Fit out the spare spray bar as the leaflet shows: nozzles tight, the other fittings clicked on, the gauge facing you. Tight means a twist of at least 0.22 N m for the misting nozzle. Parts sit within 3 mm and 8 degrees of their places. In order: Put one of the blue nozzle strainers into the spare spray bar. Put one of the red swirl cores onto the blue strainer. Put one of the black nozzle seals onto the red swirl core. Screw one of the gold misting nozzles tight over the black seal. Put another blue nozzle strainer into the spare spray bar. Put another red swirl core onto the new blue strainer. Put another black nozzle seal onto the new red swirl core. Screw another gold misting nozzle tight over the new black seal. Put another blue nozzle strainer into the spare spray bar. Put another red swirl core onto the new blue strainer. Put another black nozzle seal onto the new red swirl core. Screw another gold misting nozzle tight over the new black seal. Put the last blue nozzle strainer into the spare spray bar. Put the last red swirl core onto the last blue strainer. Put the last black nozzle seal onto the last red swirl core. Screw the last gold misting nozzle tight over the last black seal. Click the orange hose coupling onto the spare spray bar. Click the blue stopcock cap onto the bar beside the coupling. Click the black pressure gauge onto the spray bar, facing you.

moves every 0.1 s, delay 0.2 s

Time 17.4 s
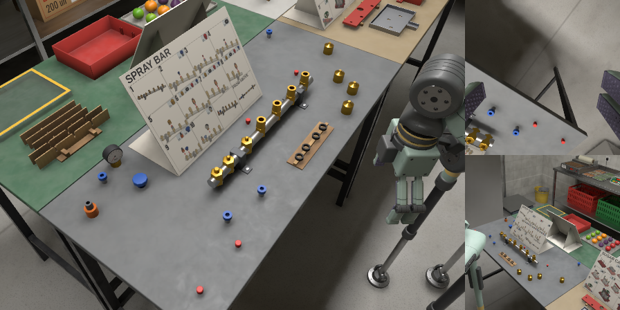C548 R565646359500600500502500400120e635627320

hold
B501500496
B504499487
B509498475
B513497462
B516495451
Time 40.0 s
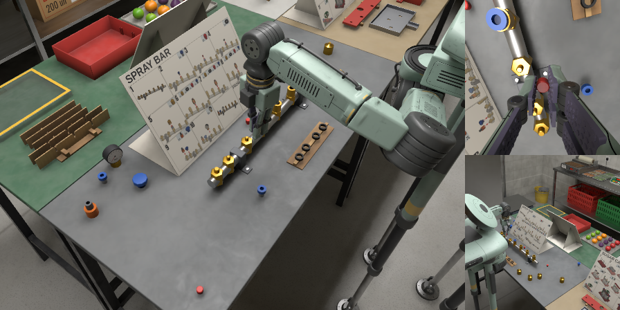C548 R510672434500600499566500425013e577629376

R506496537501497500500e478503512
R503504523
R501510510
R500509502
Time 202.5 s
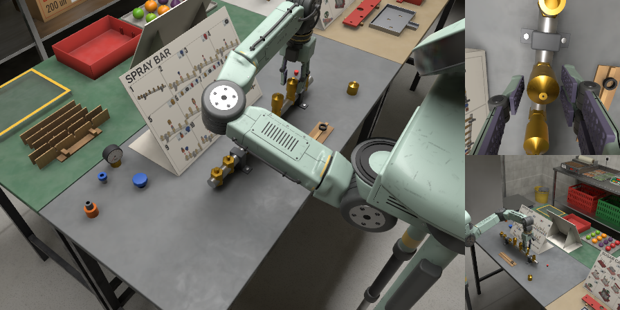C548 R538680484501600500589500455043e489640411

R500500500500444500500
R500500500500444500500e503483494
R500500499500444499500
R500499499500444499500e504482494
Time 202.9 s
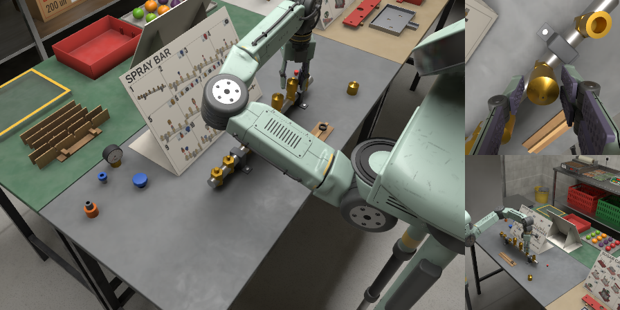C548 R538680484500600501595500531043e490634409

R500500500500445500500e502490497
R500500501500444500500
R501500500500445499500e501498500
R500500500500443500500e499502501
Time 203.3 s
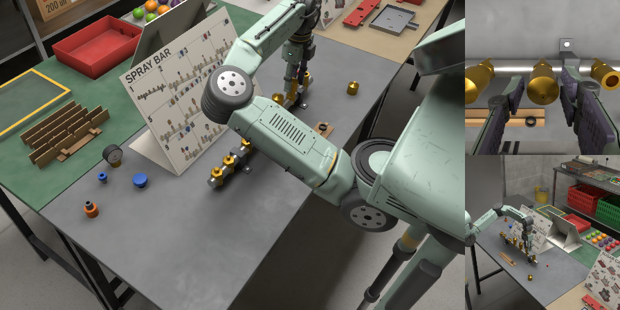C548 R538680484500600501542499591043e491629407

R500500499500444500500
R500500499499444499500e499502501
R500499500500445499500
R501500501500445500500e500500501
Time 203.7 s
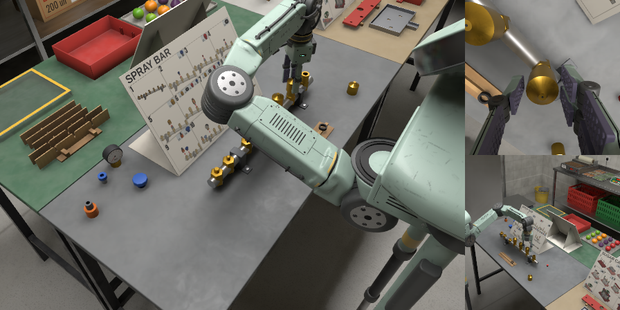C548 R538680484500600501460499592043e490630407

R501500500500444500500e500501502
R501500501500444500500
R500500501500444500500e500501501
R500500500500445499500
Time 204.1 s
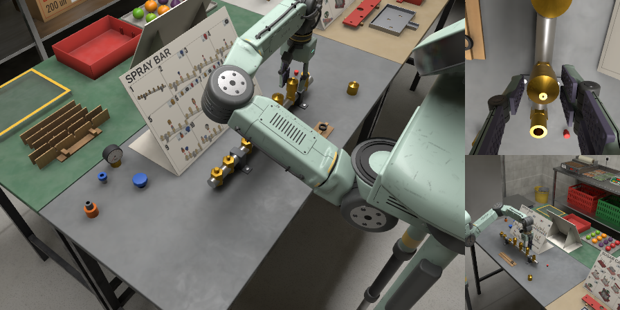C548 R539680484500600501406500533043e491629407

R500501500500443499500e499503500
R499500500500445500500
R500499500500444500500e499504502
R500499500500443500500
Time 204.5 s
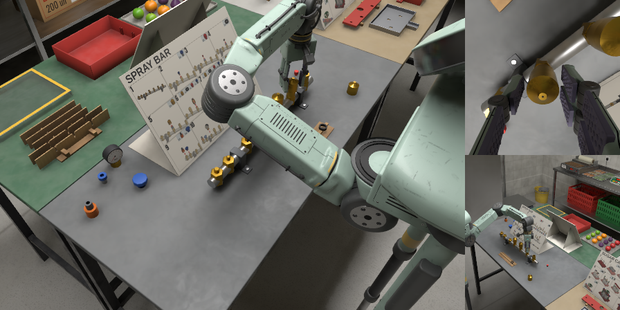C548 R539680484500600501411500454043e491629407

R500501501500444499500e500501501
R499500500500445499500e499501500
R500500500500445499500
R499500499500443500500e500499500
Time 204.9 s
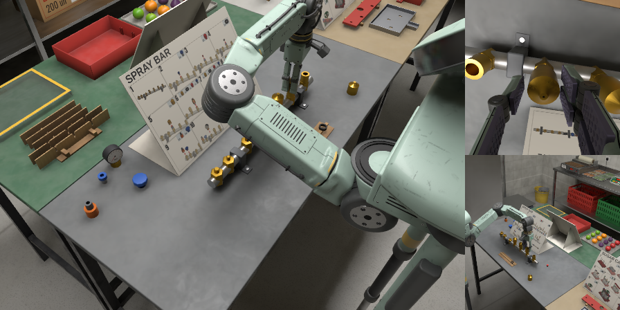C548 R539680484500600500474501403043e491630408

R499500499500448500500
R500500500500468500500
R500500500500488500500
hold
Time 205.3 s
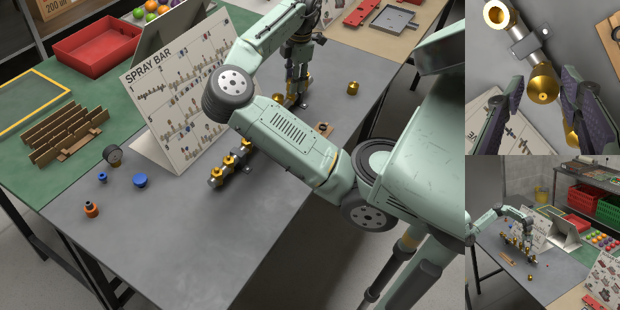C548 R538680484500600501549500413043e491628407

R500500500500500500487
hold
hold
hold
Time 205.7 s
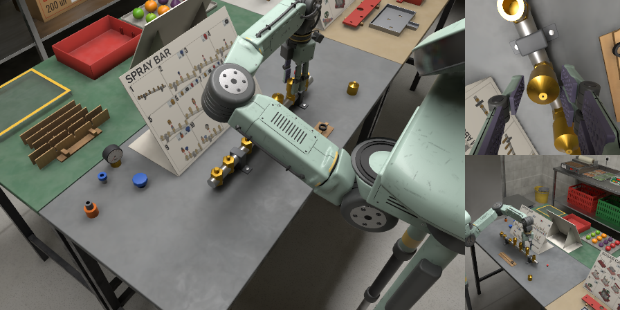C548 R538680484500600501553500415040e491628407

hold
hold
R500500500500522500500
R500500500500544500500
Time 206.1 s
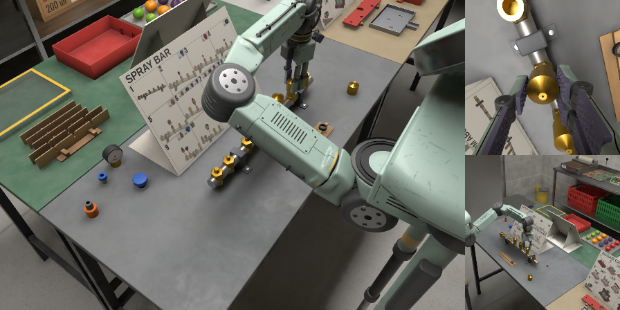C548 R538680484500600501553500415033e491628407

R500500500500552500500e496517506
R500500500500553500500
R500501501500553500500e498515506
R500501501500553500500
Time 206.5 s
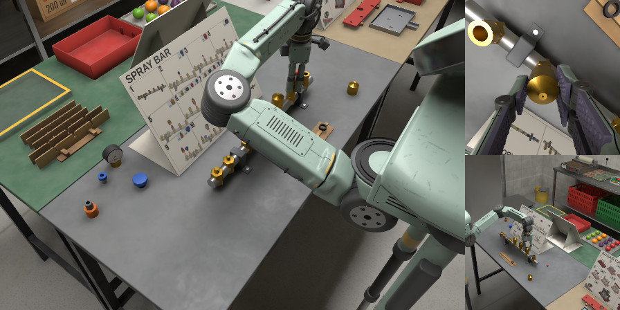C548 R538680484500600501487501401033e489635409

R500501501500553500500e498513505
R500501500500552500500e500499500
R500501500500551500500e501495499
R500500500500553500500
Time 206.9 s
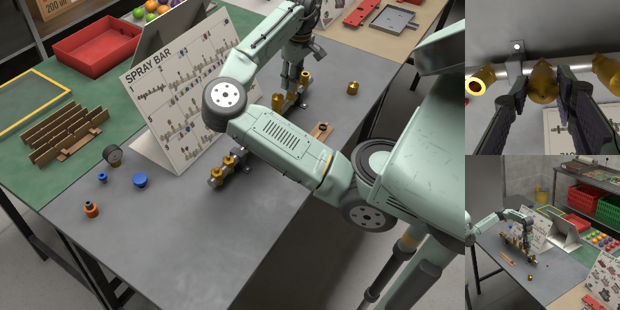C548 R539680484501600500421501439033e489639411

R501501500500553500500e500499500
R501501500501553500500e500496499
R500501500501552501500
R500500500500553501500e500499500
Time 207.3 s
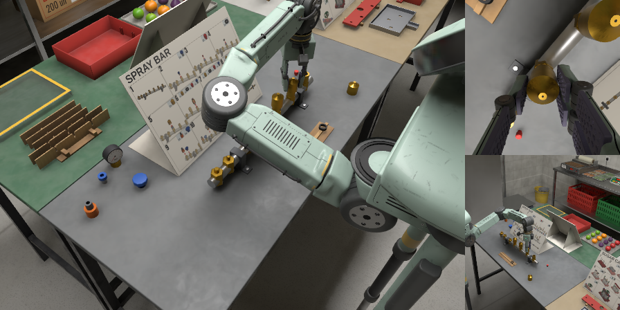C548 R539680484501600500401501511033e489638410

R500500500500553500500e501495499
R499500500500553500500
R499500501500553500500e500498499
R499500501501553500500e500495498
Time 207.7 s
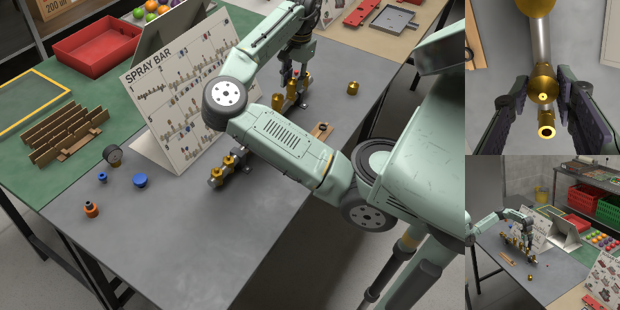C548 R539680484501600500437500578033e489640411

R500500501501551501500
R499500501501552501500e500498499
R499500501501552500500e500495498
R499500501501553500500
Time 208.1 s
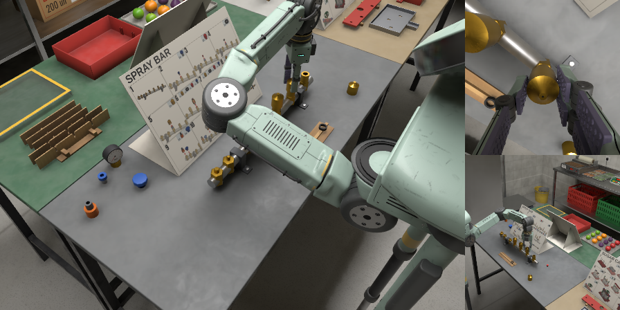C548 R539680484500600500509500600033e489639411

R499500501501552500500e500498499
R499500500501552500500e500494497
R499500500501552500500
R500500500501553500500e500498499
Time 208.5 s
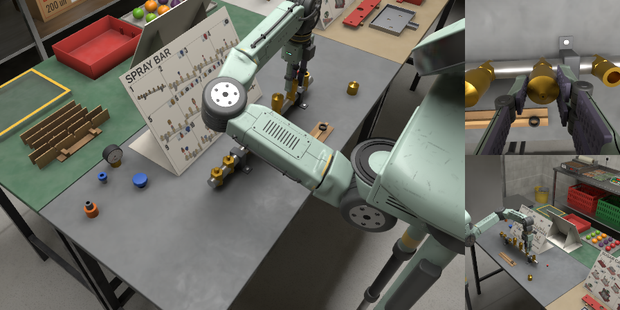C548 R538680484500600500577500564033e489638411

R500500500500552500500e500495498
R500500500500553500500e499503501
R500500500500553500500
R500500500500549500510e499512504
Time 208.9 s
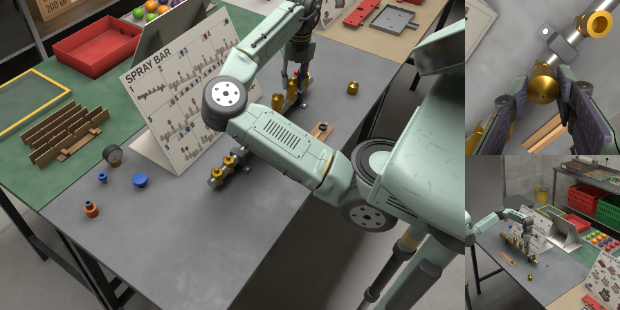C548 R538680484500600500600500492033e489640411

R500500500500531500500
hold
hold
R500500500500497500500
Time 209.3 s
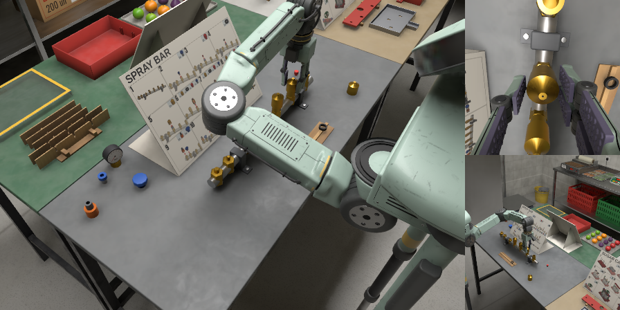C548 R538680484500600500585500447043e488643412

R500500500500480500500
R499500500500461500500e500490496
R499499500500453499500
R500499500500452499500e501486495
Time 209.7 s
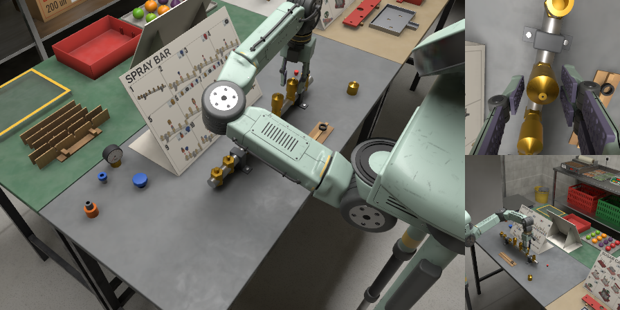C548 R538680484500600500597500475043e489641411

R500500500500451500500
R500500500500450500500e503485496
R500500500500451500500
R500500500500450500500e503485495
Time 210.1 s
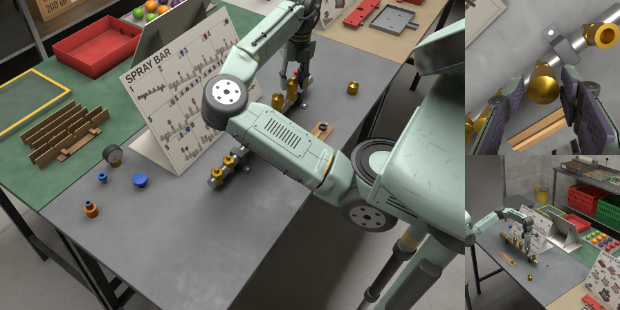C548 R538680484500600500590500544043e489635409

R500500500500451500500
R500500500500452500500
R500500501500451499500e500498499
R500500500500450499500
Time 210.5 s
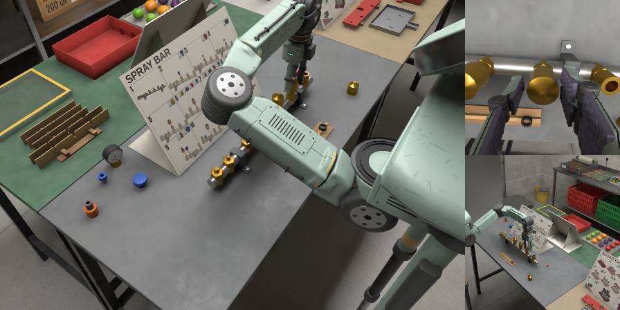C548 R538680484500600500537500593043e490630408

R500500500500451500500e500500500
R501500499500452500500
R501500500500451500500
R500500500500455500500e499504502
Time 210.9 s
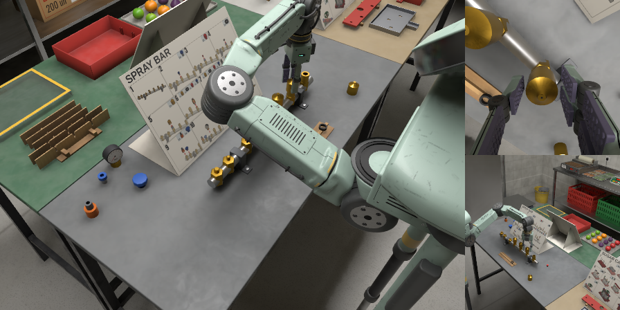C548 R538680484500600501465500594043e490630407

R500500500500471500500
R500501500
hold
R500500500500500500481
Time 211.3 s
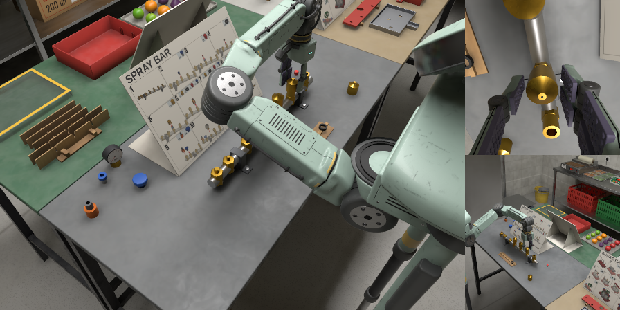C548 R538680484500600500429500570043e490630408

R500500500
hold
hold
hold
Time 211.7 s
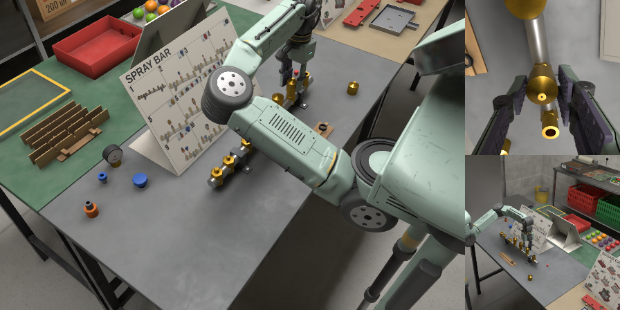C548 R538680484500600500429500570033e490630408

hold
hold
hold
R500500500500504500500
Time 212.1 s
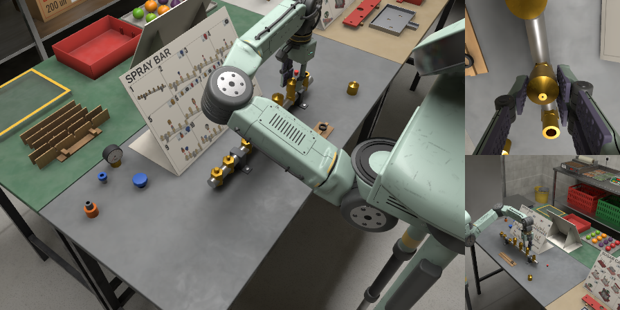C548 R538680484500600500429500570033e490630408

R500500500500522500500
R500500500500541500500
R500500500500550500500e496517505
R499500500500552500500
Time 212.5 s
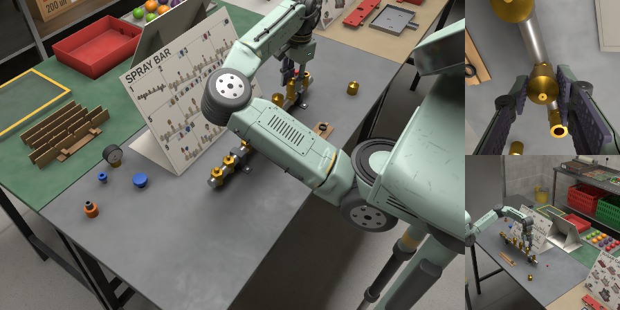C548 R538680484500600500454500589032e489634409

R499500500500554500500e497514503
R499500500500553500500e499502500
R499500500500554500500e500496499
R499500500500552500500
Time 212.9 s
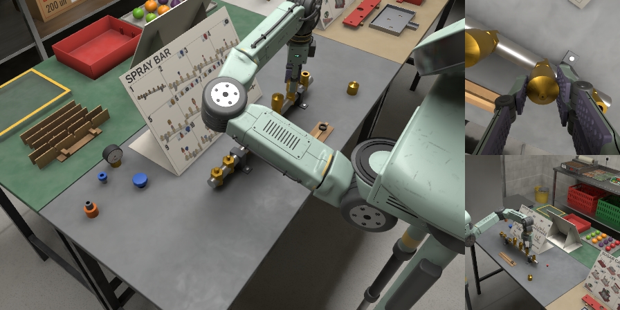C548 R538680484500600500531500595032e489639410

R499500500500553500500e500502501
R499500500500552500500e500495498
R499499500500540500500
R499499500501529500500
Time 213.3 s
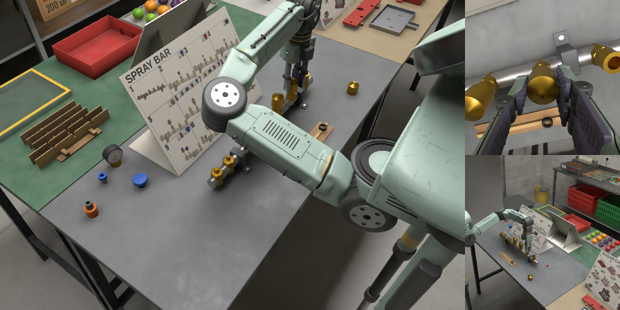C548 R538680484500600500588500547032e489639411

R499499500501523500500e499503501
R499499500500522500500
R499499500500522500500
R499499500500521500500
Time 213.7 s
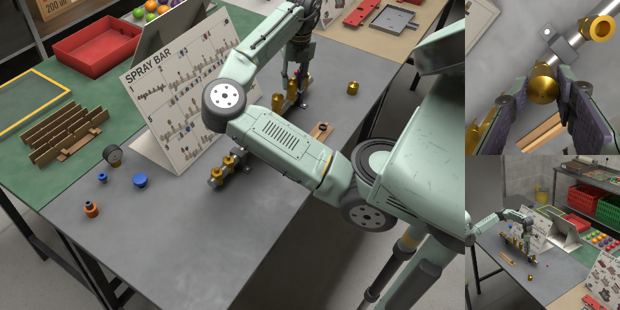C548 R538680484500600500600500510033e488641411

R499499500501514500500
hold
R499500500
hold
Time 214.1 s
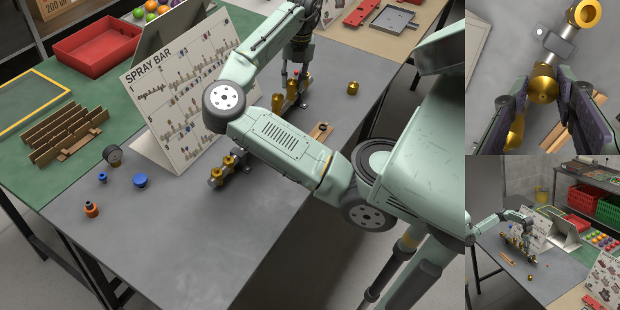C548 R538680484499600500600501491033e489642412

R499500500500501499515
hold
hold
hold
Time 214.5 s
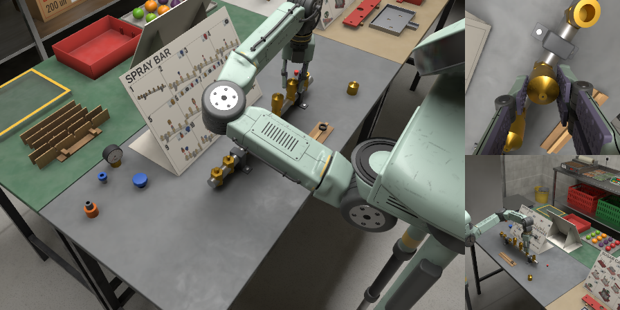C548 R538680484500600500599500490037e488642412

hold
hold
R500498500500500500494
R500490501e502491500
R500481501500499500500e504487500
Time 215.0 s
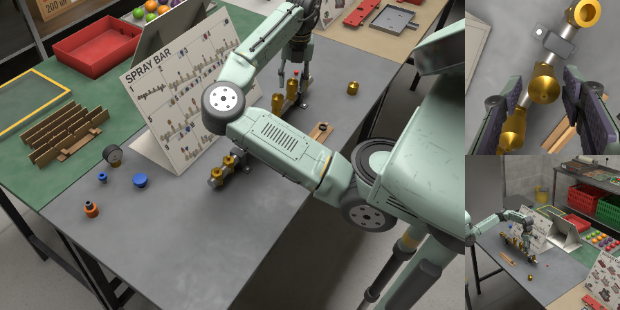C548 R538680484500600500599500490048e488643412

R497476497500497500500e503486498
R492476492499495500500e499488492
R482481482500490500500e493481475
R472488471500485500500e488479459
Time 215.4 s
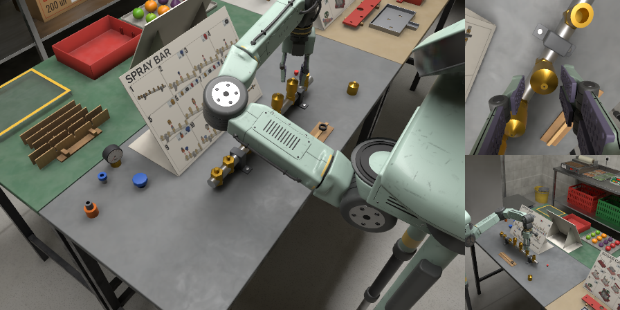C548 R537672483500600500600500492042e489637410

R466496467500483500500e485488454
R465500469500482500500e486497457
R466502471499481500500e488501460
R468501473499481500500e491501464
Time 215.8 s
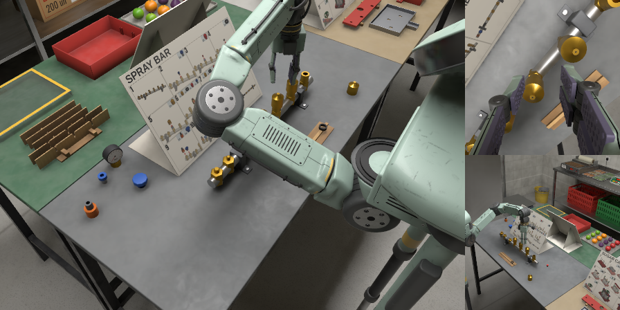C548 R525668471500600501599500514042e483632392

R470502474499481500500e493501465
R471502475499481500500e495500466
R473501477500482500500e497500469
R474500477500482500500e498500469
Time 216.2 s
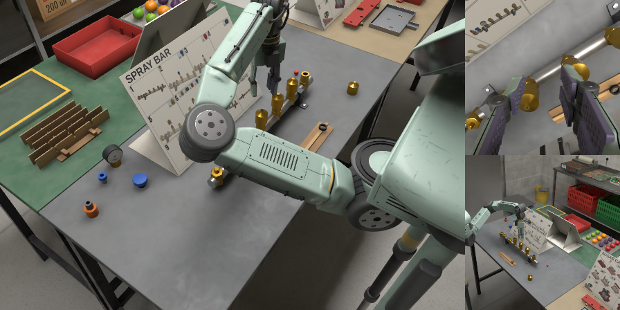C548 R511669460500600500591500542042e480632376

R474500476499482500500e500499470
R474501476499481500500e501499470
R475501477500481500500e502500472
R475501478500481500500e502500473
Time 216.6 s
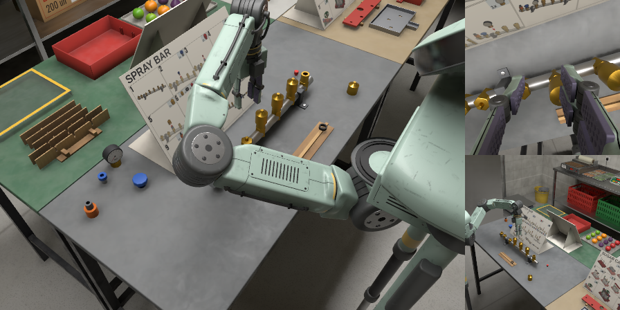C548 R500669449500600500576500565042e480632363

R475501478499482500500e504498476
R475502478499482500500e504499476
R474502479500481500500e505500476
R474501480500481500500e505500478
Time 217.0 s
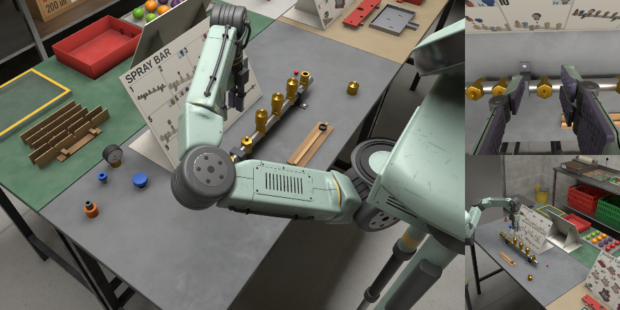C548 R489669440501600500555500583042e481632351

R474501479499481500500e506499478
R475501477499482501500e506499480
R477501477500482501500e507499480
R477501477500481500500e507499481
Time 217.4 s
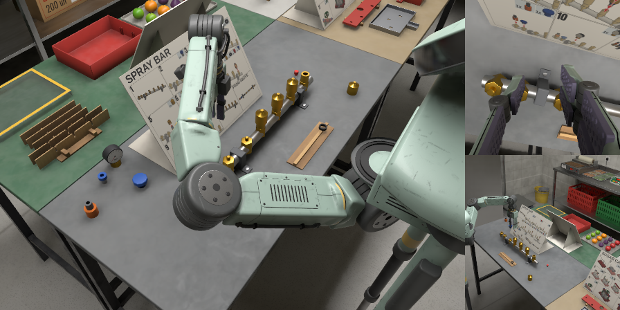C548 R478670431501600500529500596042e484632342

R477503479500482500500e506500484
R476504481499482500500e505500487
R474504483499482500500e504500490
R470503482500481500500e504499491
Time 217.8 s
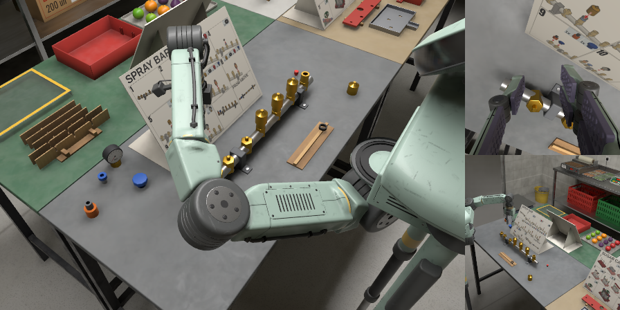C548 R468671421501600500503499600042e486632335

R470503483500481501500
R470503484500481501500
R469502486500481500500
R468502487500481500500e500498502
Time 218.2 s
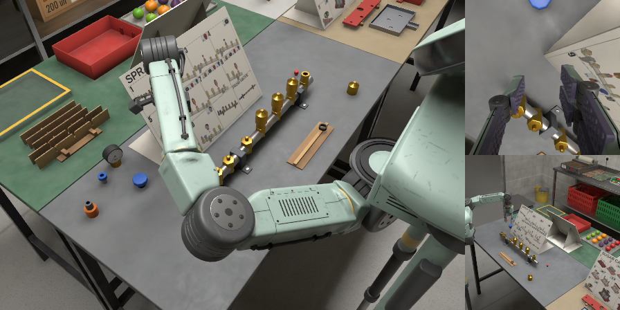C548 R455672414500600500474500597042e487632332

R466502490499482501500e498496506
R463501493499482501500e496498511
R462501498500481501500e493499517
R462503502500481501500e491501521
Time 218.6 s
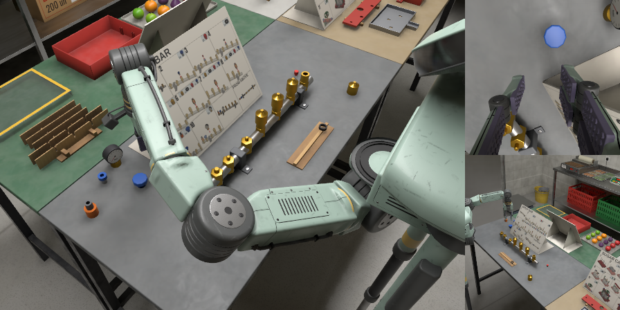C548 R441673409501600500449501586042e486632335

R463504505500482501500e490502525
R462507507500481501500e489504528
R463512507500482501500e490507528
R465518506500483501500e490510527
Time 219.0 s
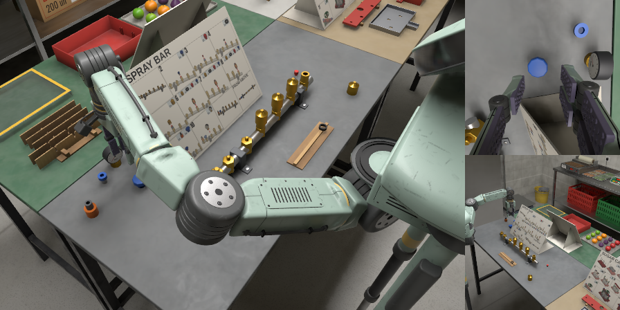C548 R425675410501600500427501568042e482633345

R470526504500484501500e491514521
R477533503500485501500e492517514
R486533502500487501500e494516506
R494528502500491501500
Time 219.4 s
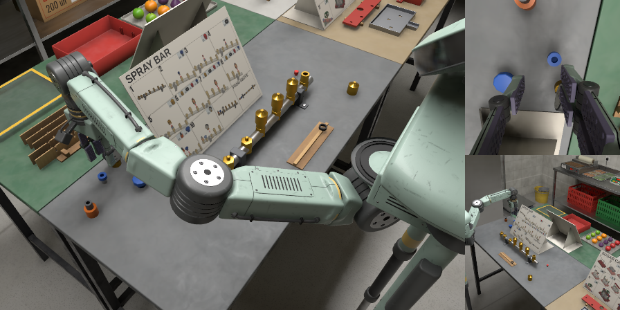C548 R411683411501600500412501548042e478639355

R499516501500496501500
hold
hold
hold
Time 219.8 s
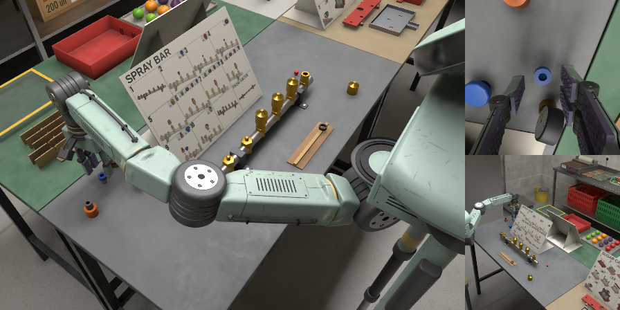C548 R409693412501600500407501538042e477643355

R499505501500500500492
R499510501
R500512501
R501510500
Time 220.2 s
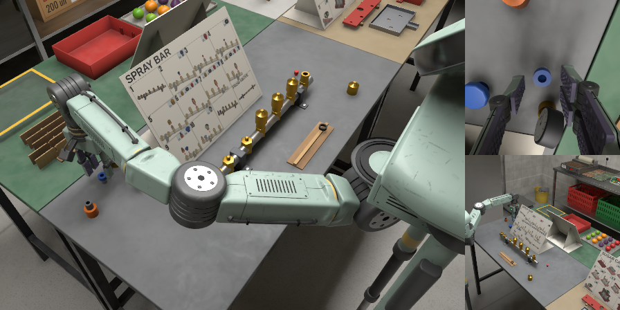C548 R408695412501600500407501538037e477644355

hold
hold
hold
R499500500500500500484
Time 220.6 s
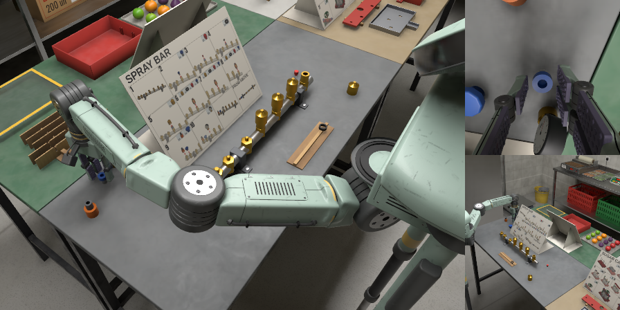C548 R409698412501600500407500538034e477645354

hold
R500501501
hold
hold
hold
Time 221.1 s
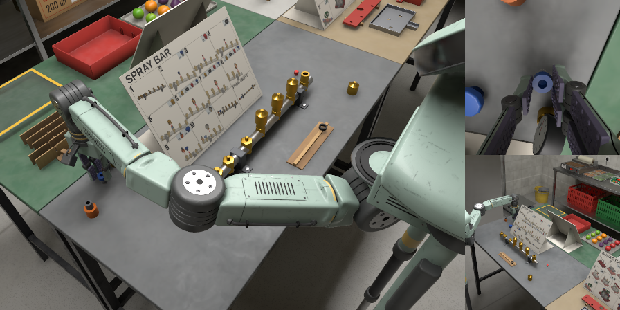C548 R408698412501600500407500538022e477645354

R500500500500500500495
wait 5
R500490499
R500478499
R504464499e504480502
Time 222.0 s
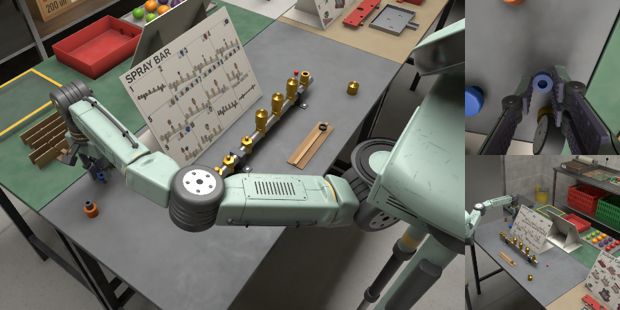C548 R408697412501600500407501538022e477645354

R509459499500501500500e506476500
R515458500
R520462501
R528467502
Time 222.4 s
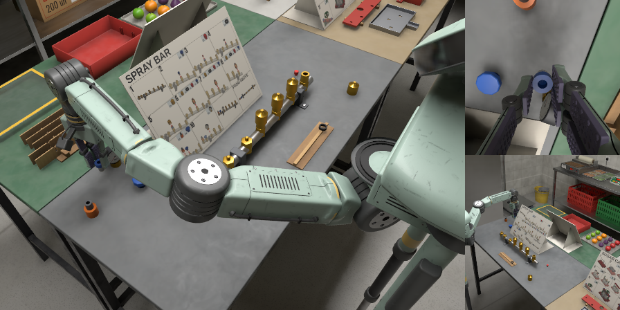C548 R412680412500600500408500539022e479636354

R537471503500501499500e511481481
R545477502e514481475
R550484501500501499500e513485475
R551488504e513488477
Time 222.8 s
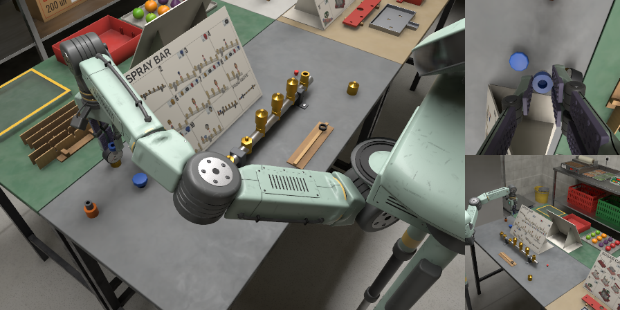C548 R427667413499600500408499539022e484628346

R549489508500501499500e511489484
R550490513e509489491
R551492518500501499500e507489496
R550495522500501498500e500498503
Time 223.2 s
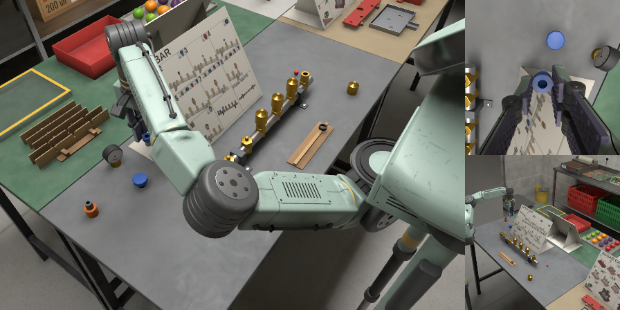C548 R449662416499600500409499541022e489622338

R549497526500501498500e493505509
R547497531500501499500e493502516
R545497533500501499500e496494521
R543498534e492499526
